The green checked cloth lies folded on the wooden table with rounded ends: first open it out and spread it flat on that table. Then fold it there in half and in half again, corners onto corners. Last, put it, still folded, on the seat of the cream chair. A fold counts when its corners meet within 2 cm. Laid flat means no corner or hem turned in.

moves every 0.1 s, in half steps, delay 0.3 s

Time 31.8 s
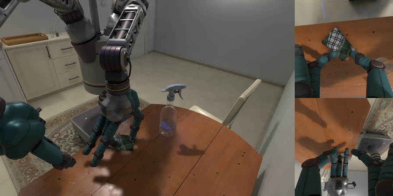C532 R429605337527591532420503560055t500457732i537664707m500541735r463661710e401489415 L473629380505600501573496568052t500541732i537341711m500461735r463336707e480512486

L501506504
hold
L500502503t500498500i500495495m500501500
Lt500497499i500496496m500504499r500502501
Lt500494498i500500499m500508498r500509507
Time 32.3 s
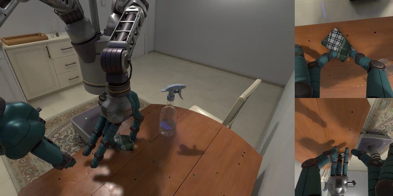C532 R429605337527591532420503559055t500457732i537664707m500541735r463661710e401489415 L473631380504600500573497568052t500541732i537341711m500461734r463336707e481512487

L499502501500500497500t500493498i500506505m500510498r500510508
Li500508506r500510508
L496500501t500495499i500507505m500505499r500510507
Lt500496500i500505504m500504500r500510507
Lt500496500i500501501m500504500r500511507
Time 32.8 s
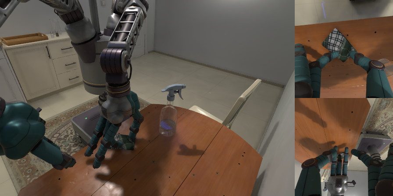C532 R429605337527591532420503559055t500457732i537664707m500541735r463661710e401489415 L473631379505600500573496568035t500534730i537353721m500471732r463347715e479513486

L497500503t500496500i500500499r500511507
Lt500496500i500501501m500504500r500511506
L497500503t500496500r500511506
L500500503501500499500m500503500r500510505
Lm500501500r500507504
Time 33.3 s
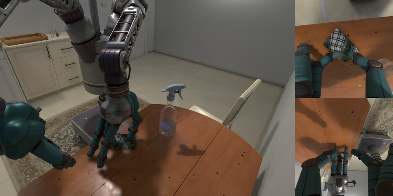C532 R429605337527591532420503560055t500457732i537664707m500541735r463661710e401489415 L473631379505600500573496568024t500529730i537362727m500476732r463364726e479513486

L499500504t500500501i500495496m500499501r500502501
Li500492494m500498501r500494497
Lt500501501i500489492m500497501r500488494
Li500486490m500498501r500485492
Li500486490m500498501r500486492
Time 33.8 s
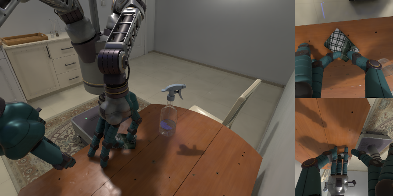C532 R429605337527591532420503559055t500457732i537664707m500541735r463661710e401489415 L473631379506600501573495568022t500527731i537361726m500477733r463370729e478514486

L499500501i500488491m500498501r500488492
Li500490492r500490493
Li500494495r500492494
Li500496496r500494496
Li500496496m500498501r500495497
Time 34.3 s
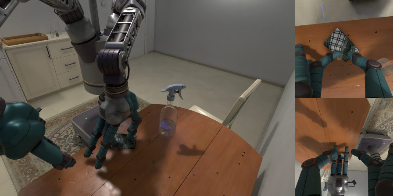C532 R429605337527591532420503560055t500457732i537664707m500541735r463661710e401489415 L472631379506600501573495568024t500528731i537344714m500476733r463350717e477515486

Lr500497497
Lt500501501i500494495r500498498
L499502504i500493494r500497497
Lt500494499i500494495m500508498r500494495
L497502503t500484494i500500499m500522492r500497497
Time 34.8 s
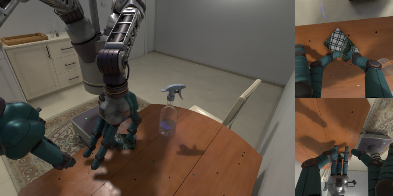C532 R429605337527591532420503560055t500457732i537664707m500541735r463661710e401489415 L472631379506600501573495568024t500528731i537345715m500475734r463346715e477514486

Lt500475490i500505504m500535484r500503502
L497500500t500475489i500509507m500533483r500507505
Lt500480492i500507505m500524488r500506504
L497498500i500506504r500503502
L497500503m500525488r500500499
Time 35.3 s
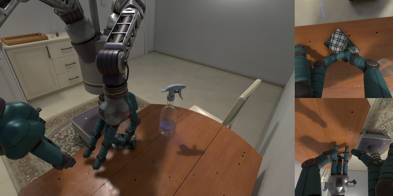C532 R429605337527591532420503560055t500457732i537664707m500541735r463661710e401489415 L472631378506600501573495568000t500516727i537350719m500493727r463353721e476515485

L497500503t500481491i500499499m500526487r500498498
Lt500480491i500497498m500527487r500497498
hold
L499500504i500496497m500527486
Lt500479490m500528485
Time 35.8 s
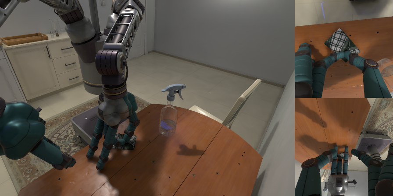C532 R429605337527591532420503559055t500457732i537664707m500541735r463661710e401489415 L471631378506600501573495568000t500515728i537362727m500493729r463364728e475516485

hold
hold
L500492503
L500482503
L500470503
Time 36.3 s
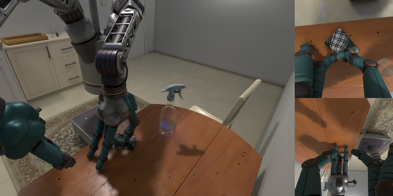C532 R429605337527591532420503560055t500457732i537664707m500541735r463661710e401489415 L471631378506600501573495568000t500515729i537365729m500493729r463362727e475516485

L503464506499500501500m500527486r500494496
L508460511496500504500t500489495i500487492m500515493r500493495
L518462516494500508500t500508501i500478484m500491502r500482487
L524468519t500521503i500481486m500474505r500484488
L521478519t500521503i500479483m500473506r500478482
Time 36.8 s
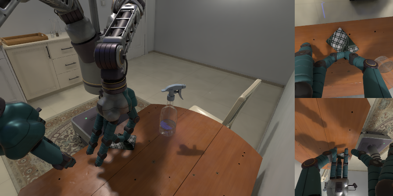C532 R429605337527591532420503559055t500457732i537664707m500541735r463661710e401490415 L472623378505600499573497568000t500515729i537360725m500493729r463360725e478509486

L510488513t500516502i500483486m500481504r500487489
Li500488489
Li500496496
hold
hold
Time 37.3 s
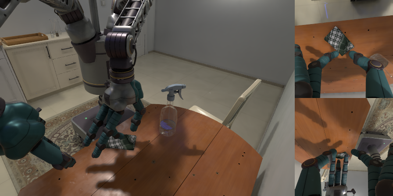C532 R428605337527591532420503560055t500457732i537664707m500541735r463661710e401490415 L475619381502600498573500568043t500537732i537336707m500466735r463336707e487502490

L501500504
hold
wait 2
L501504507499510499500t500494500m500506500
L501510513499518499500t500489500m500510500
L503514517500522500500t500493498i500503503m500510497r500502501
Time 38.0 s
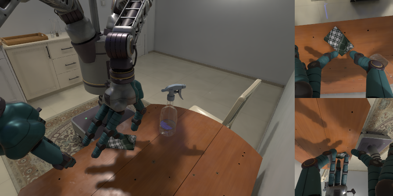C532 R429605337527591532420503559055t500457732i537664707m500541735r463661710e401489415 L476620381502600498573500568044t500538732i537336706m500466735r463336707e486503490

L504516516500520500500t500499500i500500501m500502500r500500499
L501520510500514500500t500497500m500502500r500499499
L500524506t500492498i500502501m500511497r500502502
L499526504t500499500i500499499m500501500r500499500
L500524503t500498499i500497497m500503499r500501500
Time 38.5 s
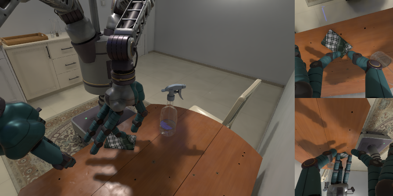C532 R429605337527591532420503560055t500457732i537664707m500541735r463661710e401490415 L476624383502600498583499555026t500529731i537338708m500475734r463336706e489502491

L500522503t500491497i500499499m500513495r500506505
L499518501499500501500t500501501i500496496m500500501r500499499
L496516501t500495499i500499499m500507498r500504503
L496514501t500504502i500494494m500490504r500496497
L497510503t500503502m500492503
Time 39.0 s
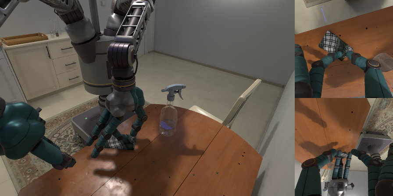C532 R429605337527591532420503560055t500457732i537664707m500541735r463661710e401489415 L476629383502600498583500556010t500523730i537342712m500485732r463339709e489506490

L500506503497500500500i500494494
L500502503t500503501
Lm500498500
Lt500503501i500493494m500498500
hold
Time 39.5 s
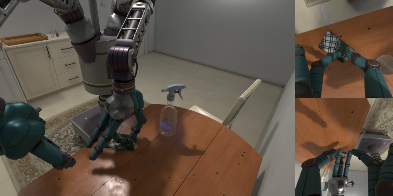C532 R429605337527591532420503560055t500457732i537664707m500541735r463661710e401489415 L476631383502600497583500556019t500525731i537344713m500477734r463336707e489507490

Lm500498501
Lt500503502i500495495
Lt500504502
L501504504t500497501i500497497m500505500
Lt500495500
Lt500495500m500506500
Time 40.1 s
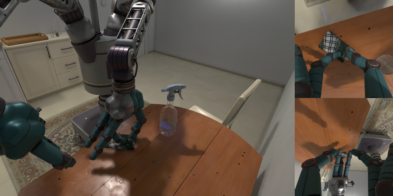C532 R429605337527591532420503560055t500457732i537664707m500541735r463661710e401490415 L476631383502600497583500556021t500525732i537339710m500476735r463336707e489506490

Lt500495500m500505500
Lt500495500m500505500
Lt500495500m500506500
Lt500495500m500506500
Lt500495500m500506500
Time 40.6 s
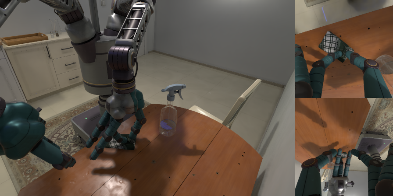C532 R429605337527591532420503559055t500457732i537664707m500541735r463661710e401490415 L476631383502600497583500556009t500520732i537340710m500482735r463336707e489506490

Lt500495500m500506499
Lt500500499m500507499
Lt500497499i500497497m500506498
Lt500494498i500500499m500510496r500504503
Lt500491497i500506505m500513494r500510509
Li500509507r500510508
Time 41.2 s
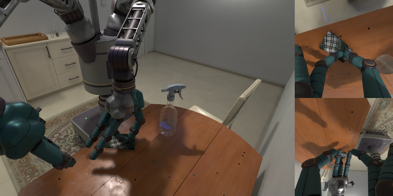C532 R429605337527591532420503560055t500457732i537664707m500541735r463661710e401490415 L476631383502600497583500556000t500517732i537340711m500488736r463336707e489506490

Li500508506r500510508
Li500506504r500510508
Li500503502r500511507
Lr500511507
Li500498498r500508505
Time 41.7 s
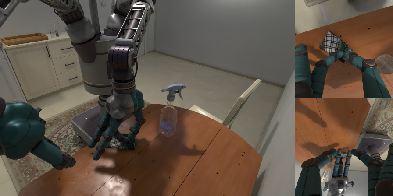C532 R429605337527591532420503560055t500457732i537664707m500541735r463661710e401490415 L476631383502600497583500556000t500516732i537357724m500488736r463350718e489506490

Lr500510506
L499500504i500497498
L499492504
L500482503r500503501
L500474503r500503501
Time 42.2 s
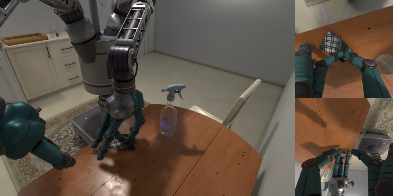C532 R429605337527591532420503560055t500457732i537664707m500541735r463661710e401490415 L476630383502600497583500556000t500516732i537365728m500488736r463366728e489506490

L500470503r500503501
L499468504r500504502e501498499
L500470503r500504502e499498499
L500476503r500504501e494500497
L500488503
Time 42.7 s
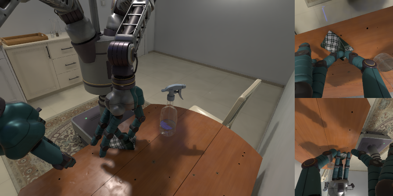C532 R429605337527591532420503559055t500457732i537664707m500541735r463661710e401489415 L476625383502600496583500556000t500516732i537362727m500488736r463371730e490502491

Lr500502500
hold
hold
hold
L498476507501488501500t500488495i500495497m500518492r500497499
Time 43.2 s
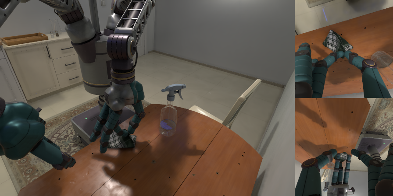C532 R429605337527591532420503560055t500457732i537664707m500541735r463661710e401489415 L476621383502600497583500556000t500516732i537362727m500488736r463376732e491501491

L498450510501478501500t500486494m500521490r500498500
L497424511501468501500r500499500
L496416513501464501500i500499499
L496412513501460501500r500502500
L494410514503460503500i500501500
R501498507 L494412514503460503500i500504502
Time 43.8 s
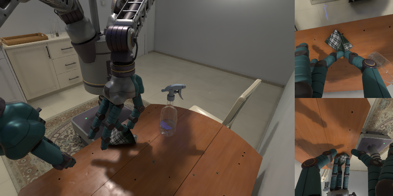C532 R429605337527591532420503559055t500457732i537664707m500541735r463661710e401490415 L475611384501600497573501569000t500516732i537358724m500488736r463374732e491492493

R503498509501500499500 L494414514503460503500i500506503e489472503
R504498510503502497500 L496418513504456501500i500507504
R506500511504502496500t500501500m500498500r500503497 L496422513504450501500i500507504
R508498514504502496500t500503499i500498501m500495499r500502498 L496434513503442503500i500506503
R510496519506504494500t500501500i500500499m500498500r500504496 L496444513503432503500
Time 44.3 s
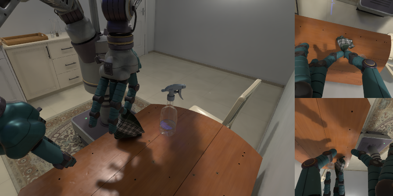C532 R429605338528590533420503560055t500457732i537664707m500541735r463661710e401490415 L474587387501600498540501592000t500516732i537364727m500488736r463376732e490479498

R512494521507504493500t500504499i500499501m500495499r500503497 L498454510501422501500i500503501
R514496523509504494500t500500501i500502499m500501500r500506494 L497460508501416501500i500503501
R517496526510504493500r500506494 L496462510500414500500i500504501
R517494529511506492500r500506494 L498464510500414500500i500504501
R515494530513506490500r500506494 L496462510500414500500i500503501
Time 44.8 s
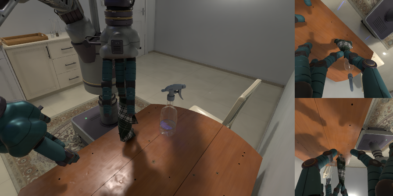C532 R432604341533587536422504562049t500459731i537664707m500536734r463658712e400490415 L473574389500600499486501599000t500516732i537371730m500488736r463376732e485470500

R517494529513504490500 L497464508501414501500e482494498
R519496529513504490500r500506494 L497464508499414501500
R519494529511504492500t500500499 L500466511499414501500
R518494530511506492500 L497464511500414500500
R515494530511504492500r500507494 L496460510500414500500
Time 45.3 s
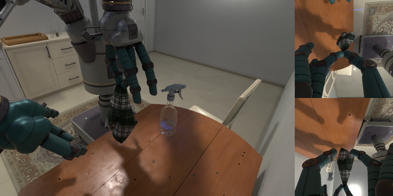C532 R436603347540581543425502566052t500458732i537664707m500538734r463658712e398491414 L472565390500600500421500561000t500516732i537376732m500488736r463376732e481463502

R515496530513504490500 L497462508500414500500
R519494529514504492500 L496466510500414500500
R519494529514504492500 L498466510500414500500
R518494530514504492500 L496464510499416501500
R515496527511504492500 L498468510499424499500e486494500
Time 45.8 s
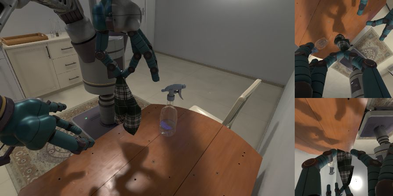C532 R441601354548573549428501569051t500458732i537664707m500538734r463663708e396492414 L472556392500600500401500488000t500516732i537376732m500488736r463376732e475457504

R514496523510504493500 L497472508499438499500e487500498
R508498514 L498484507500464500500e489506494
L501494504500486500500e493510493
R500498503
hold
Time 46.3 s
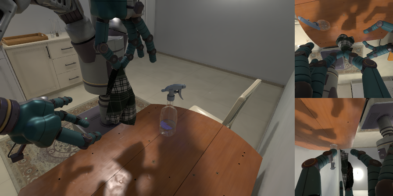C532 R445600360553565554430498571051t500458732i537664707m500538734r463664707e395494413 L471548394500600500429500429000t500516732i537376732m500488736r463376732e471453506

hold
L500500506500502500500
hold
R500500506
hold
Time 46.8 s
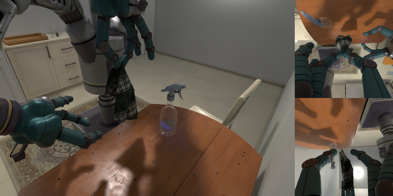C532 R445600360553564555430498571051t500458732i537664707m500538734r463664707e395494413 L471547394500600500431500428000t500516732i537376732m500488736r463376732e471453505

R500500506
hold
hold
hold
hold
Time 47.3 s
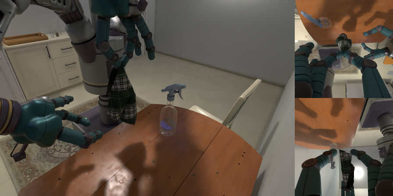C532 R445600361554564555430498571051t500458732i537664707m500538734r463664707e395494413 L471547394500600500430500428000t500516732i537376732m500488736r463376732e471453505

hold
hold
hold
hold
hold
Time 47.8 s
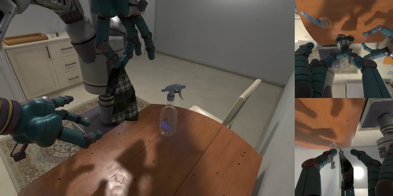C532 R445600361553564555430498571051t500458732i537664707m500538734r463664707e395494413 L471547394500600500430500428000t500516732i537376732m500488736r463376732e471453505

hold
hold
hold
hold
hold
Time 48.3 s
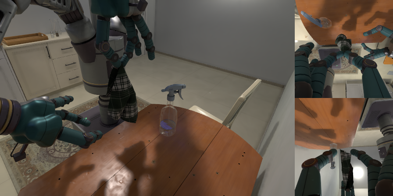C532 R445600361553564555430498571051t500458732i537664707m500538734r463664707e395494413 L471547394500600500430500428000t500516732i537376732m500488736r463376732e471453505

hold
hold
hold
hold
hold
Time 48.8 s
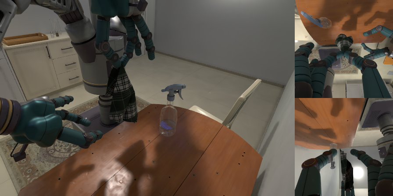C532 R445600361553564555430498571051t500458732i537664707m500538734r463664707e395494413 L471547394500600500430500428000t500516732i537376732m500488736r463376732e471453505

hold
hold
hold
hold
hold
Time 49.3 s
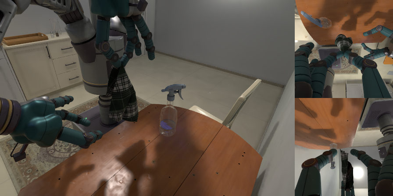C532 R445600361553564555430498571051t500458732i537664707m500538734r463664707e395494413 L471547394500600500430500428000t500516732i537376732m500488736r463376732e471453505

hold
hold
hold
hold
hold
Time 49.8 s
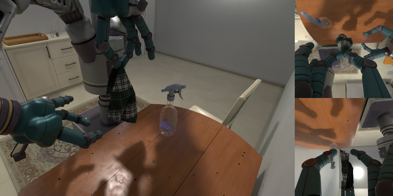C532 R445600361553564555430498571051t500458732i537664707m500538734r463664707e395494413 L471547394500600500430500428000t500516732i537376732m500488736r463376732e471453505

hold
hold
hold
hold
hold
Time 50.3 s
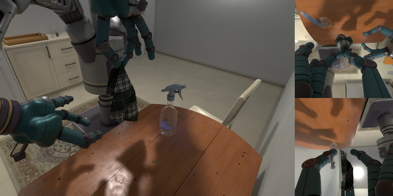C532 R445600361553564555430498571051t500458732i537664707m500538734r463664707e395494413 L471547394500600500430500428000t500516732i537376732m500488736r463376732e471453505

hold
hold
hold
hold
hold
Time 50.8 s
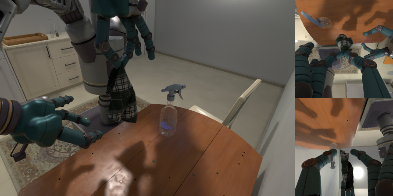C532 R445600361553564555430498571051t500458732i537664707m500538734r463664707e395494413 L471547394500600500430500428000t500516732i537376732m500488736r463376732e471453505

hold
hold
hold
hold
hold
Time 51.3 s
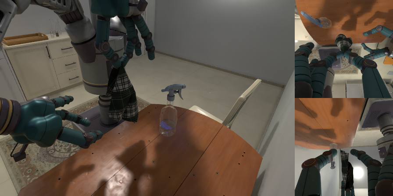C532 R445600361553564555430498571051t500458732i537664707m500538734r463664707e395494413 L471547394500600500430500428000t500516732i537376732m500488736r463376732e471453505

hold
hold
hold
hold
hold
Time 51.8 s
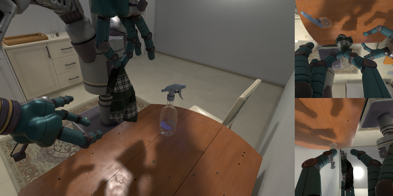C532 R445600361553564555430498571051t500458732i537664707m500538734r463664707e395494413 L471547394500600500430500428000t500516732i537376732m500488736r463376732e471453505

hold
hold
hold
hold
hold
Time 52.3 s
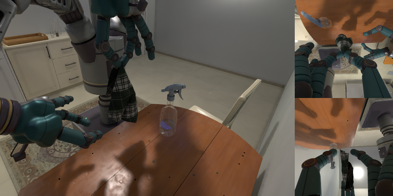C532 R445600361553564555430498571051t500458732i537664707m500538734r463664707e395494413 L471547394500600500430500428000t500516732i537376732m500488736r463376732e471453505

R500498514497510503500t500503500m500497500
R498496527493522504500t500502500i500499500m500496500r500499500
R498490538491532506500t500511497i500496504m500483495r500496504
R495490541490538507500t500502500i500501499m500499500r500501499
R497492542491540508500t500508499i500497502m500490498r500497503
R497494545491540506500t500498502i500502498m500507503r500502498 L500502503
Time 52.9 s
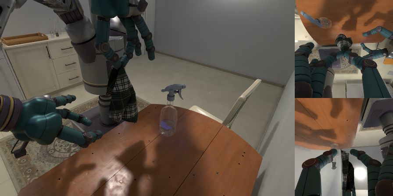C532 R446600363558566548437499578046t500460731i537663708m500535734r463663708e393479417 L471548394500600501430500428000t500516732i537376732m500488736r463376732e471454505

R497494545494538503500
R497494545496540499500
R498494544497540497500
R498496544499540493500
R501496544499538490500t500499500 L499500504497500500500
